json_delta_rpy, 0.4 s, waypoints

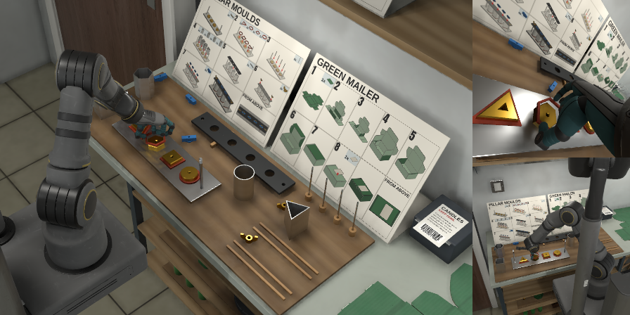R 432 225 46, 3 7 -100, 85 -53 -1, 31, tips 13 10 92, 13 69 91, 5 38 53. Base. Camera -308 -939 1349, 47 53 -71, 75 -66 1

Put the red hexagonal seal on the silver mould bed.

{"arm": {"position": {"x": 0.0, "y": 0.4, "z": -2.6}, "rotation": {"roll": 0.8, "pitch": -0.5, "yaw": 0.0}, "grip": 0.20, "thumb": {"thumb_x": 0.7, "thumb_y": 4.4, "thumb_z": -0.6}, "index": {"index_x": 1.0, "index_y": -4.6, "index_z": -0.7}, "middle": {"middle_x": 0.0, "middle_y": 0.1, "middle_z": 0.0}}}
